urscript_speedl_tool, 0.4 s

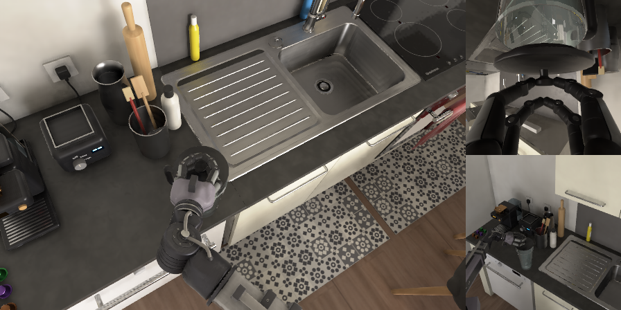R -23 712 344, 12 42 90, -99 0 14, 25, tips 18 -18 146, 18 23 146, -18 5 145, -18 -5 145. Camera 999, 7 89 46, 100 -7 0

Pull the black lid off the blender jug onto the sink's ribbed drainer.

speedl(in_tool([-0.011, 0.000, -0.005, 0.00, 0.01, 0.00]), a=5)
rq_move(235)
set_thumb([0.000, 0.000, 0.000])
set_index([0.000, 0.000, 0.000])
set_middle([0.000, 0.000, 0.000])
set_ring([0.000, 0.000, 0.000])
